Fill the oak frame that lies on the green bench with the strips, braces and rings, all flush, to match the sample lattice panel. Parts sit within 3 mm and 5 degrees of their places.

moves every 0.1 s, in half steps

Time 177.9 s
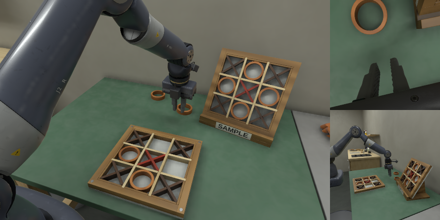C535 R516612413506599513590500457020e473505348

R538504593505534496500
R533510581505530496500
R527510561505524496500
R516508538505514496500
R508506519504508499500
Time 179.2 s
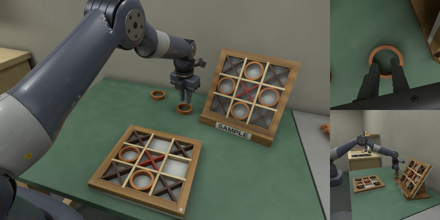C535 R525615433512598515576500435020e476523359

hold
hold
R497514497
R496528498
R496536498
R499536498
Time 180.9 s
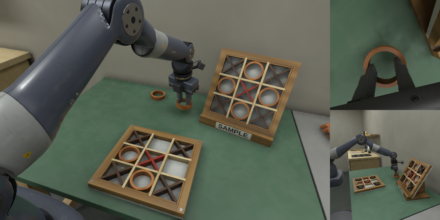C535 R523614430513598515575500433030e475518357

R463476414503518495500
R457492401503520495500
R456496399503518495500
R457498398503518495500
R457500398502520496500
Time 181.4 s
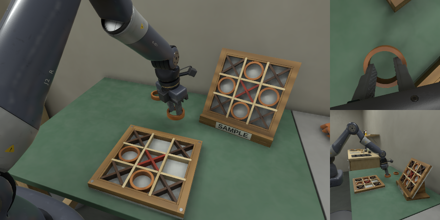C535 R512611405521596516562500422030e467497343

R456502396502520496500
R457504401503520495500
R460510411502518496500
R467514426502514496500
R479514450502510499500
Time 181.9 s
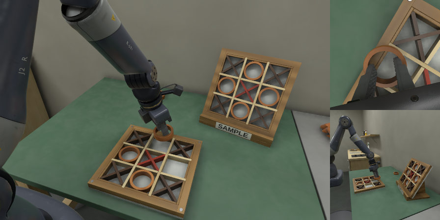C535 R501613380528595515548500412030e460487333

R487512472500506500500
R494508487
hold
hold
hold
hold
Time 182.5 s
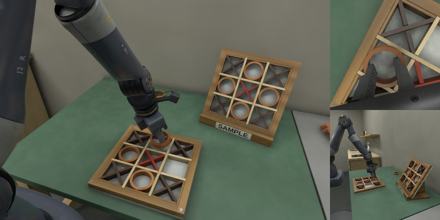C535 R500615376528595515545500411030e460486332

R502508499
R502516499
R497514497
R493506495
R496506495497500505500
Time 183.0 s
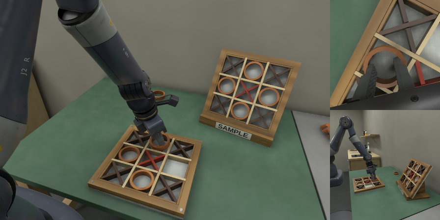C535 R499618376528595514546500411030e461488334

R499510498493500511500
R502514499491500515500
R502516499493500516500
R502514499496500511500
R500512500498500507500
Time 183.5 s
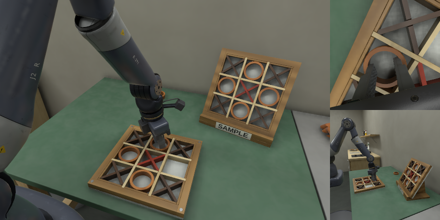C535 R499622376517598508545500411030e465491336

hold
hold
R500502500500500500490
hold
hold
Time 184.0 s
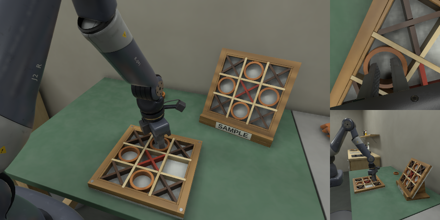C535 R499623376515599508545500411020e466492337

hold
R500496497
R500484497
R500472503
R498454517500496497500
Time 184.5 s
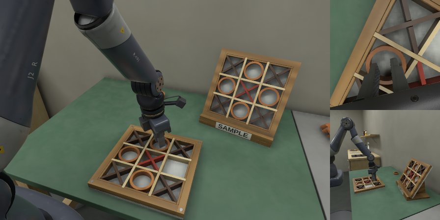C535 R499619377516598508546500411020e465490335

R498444538502490496500
R498458567502482496500
R498482592502474496500
R496496605505472496500
R496500605506472495500
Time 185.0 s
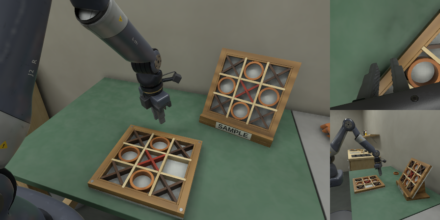C535 R499611399517597514563500422020e461491339

R496500605506472495500
R497500606506472495500
R496498605506472495500
R496498602506472495500
R494498603507472496500
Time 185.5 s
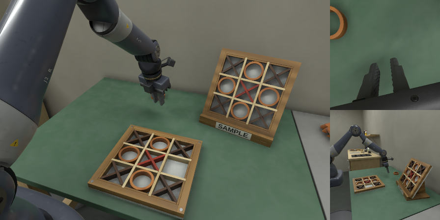C535 R497611428517596523581499442020e460502352

R496500605507472496500
R494502603507472496500
R495504600506472498500
R496506592506476498500
R496508576507480499500
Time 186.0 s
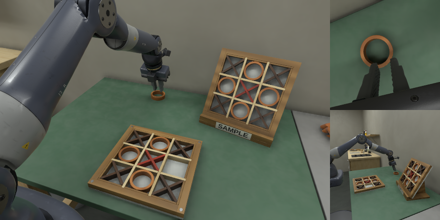C535 R496613455513594531593500464020e461519364

R497508549506486498500
R497508528504492499500
R500504513503496500500
hold
hold
hold
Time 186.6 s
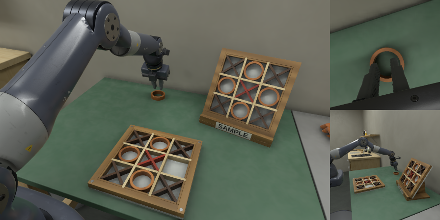C535 R496615461511593534595500469020e462527368

R499512498
R499528498
R500536497
R500536497
R500526497
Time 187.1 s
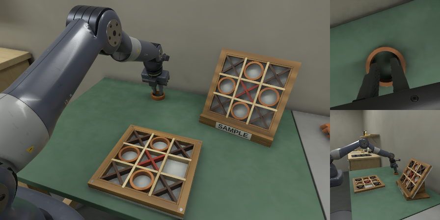C535 R496622461511593534595500469020e462531369

R499516498500500500511
hold
hold
hold
R502496499
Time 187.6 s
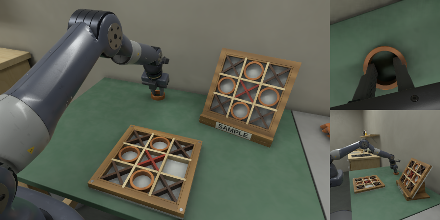C535 R495624461511593534595500469029e462532370

R502484499
R501470494
R502446483502496499500
R504434468502492499500
R509450436503488500500
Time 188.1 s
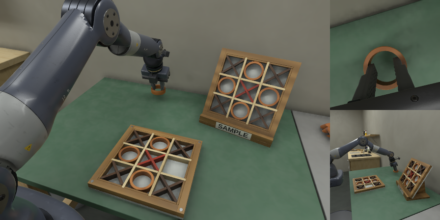C535 R496614458511593535596500472029e462522366

R513478406503482500500
R516490394503478500500
R516496394503478500500
R516500391503478500500
R515500392503478500500
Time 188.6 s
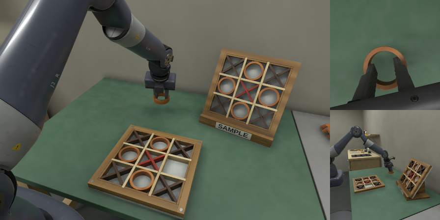C535 R500611430504592540600500491030e466503350

R514498395503478500500
R514498395503478500500
R515498392503476500500
R515498392503476500500
R513498393503478500500
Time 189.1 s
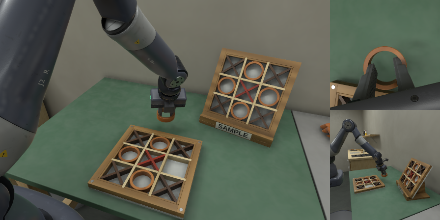C535 R504611401495590542599500512030e472493335

R515500392504478502500
R513500393504476502500
R513500393503476500500
R513500393503478500500
R514504395503478500500
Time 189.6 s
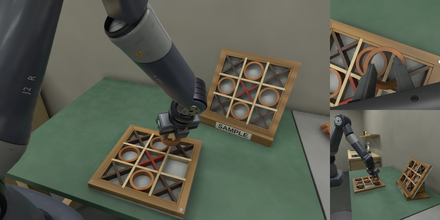C535 R508611372485589544595500533030e478489320

R512512405501480502500
R510516421501482502500
R507516445501488502500
R503512469500494500500
R500506487
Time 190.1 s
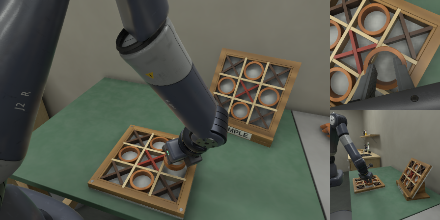C535 R511615353478588543589500545030e484490311

hold
R500500500
hold
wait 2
R502510499
R500518497
